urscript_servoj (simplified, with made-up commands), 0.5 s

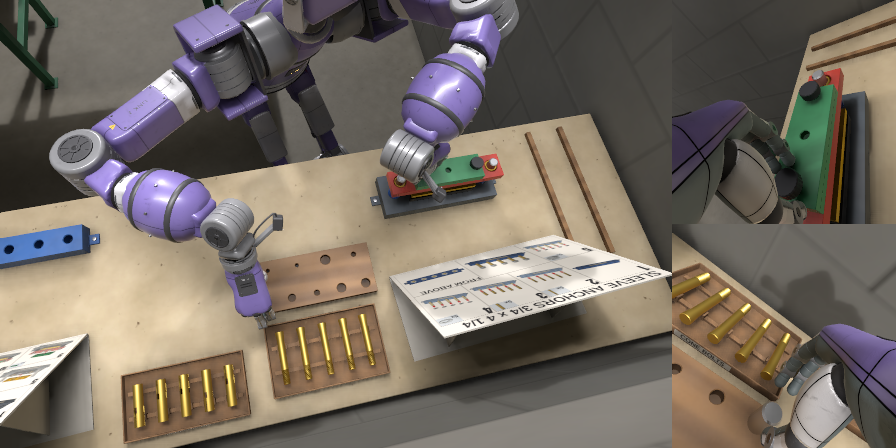R joints 145 82 -104 119 -116 75 -120, 504 -373 81, 0 0 -100, 94 -35 0, 41, tips 15 19 124, 24 75 125, 6 75 125, -10 40 66. L joints 157 7 -116 87 120 -111 170, 471 58 136, 0 0 -100, 23 -97 0, 37, tips 15 -20 124, 24 -72 126, 6 -73 125, -10 -40 66. Torso joints 324. Base. Camera 657 -340 920, -23 21 -95, 56 82 4
right: servoj([2.5229, 1.4293, -1.8127, 2.0700, -2.0166, 1.3094, -2.0999])
right: rq_move(145)
right: set_thumb([0.015, 0.019, 0.124])
right: set_index([0.024, 0.075, 0.125])
right: set_middle([0.006, 0.075, 0.125])
right: set_ring([-0.010, 0.040, 0.066])
left: servoj([2.7467, 0.1172, -2.0221, 1.5228, 2.0975, -1.9303, 2.9688])
left: rq_move(158)
left: set_thumb([0.015, -0.020, 0.124])
left: set_index([0.024, -0.072, 0.126])
left: set_middle([0.006, -0.073, 0.125])
left: set_ring([-0.010, -0.040, 0.066])
set_torso([0.324])
set_base([0.000, 0.000, 0.0000])

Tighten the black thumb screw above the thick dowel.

right: rq_move(144)
right: set_ring([-0.010, 0.040, 0.065])
left: servoj([2.7462, 0.1170, -2.0217, 1.5226, 2.0967, -1.9305, 2.9677])
left: rq_move(207)
left: set_thumb([0.015, -0.029, 0.124])
left: set_index([0.024, -0.062, 0.126])
left: set_middle([0.006, -0.061, 0.125])
set_base([0.000, 0.000, 0.0002])
